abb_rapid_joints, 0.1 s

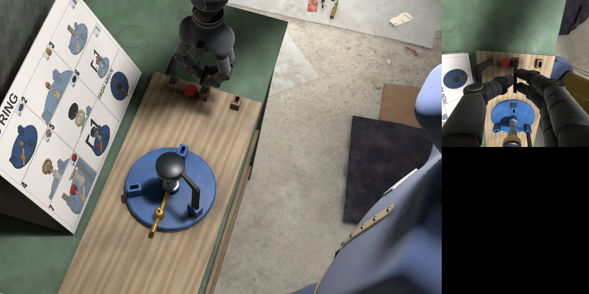R joints 130 26 -121 122 -61 24 -19, 623 -75 130, 0 0 -100, -93 -37 0, 2, tips 0 -13 176, 15 11 178, -15 12 177. Torso joints 581. Camera 103 640 1428, 26 -40 -88, -78 -63 6
MoveAbsJ [130.0,25.7,-121.3,122.3,-61.2,23.8,-18.9], vmax, fine, tool0;
g_MoveTo 1.7;
Set_thumb [0.0,-12.8,176.1];
Set_index [15.2,10.7,178.0];
Set_middle [-15.2,12.2,177.4];
Set_torso [581.3];

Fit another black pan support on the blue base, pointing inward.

MoveAbsJ [131.9,25.8,-120.9,122.0,-61.6,26.0,-19.1], vmax, fine, tool0;
g_MoveTo 0.0;
Set_thumb [0.0,1.0,170.0];
Set_index [15.2,-1.0,172.8];
Set_middle [-15.2,1.8,173.2];
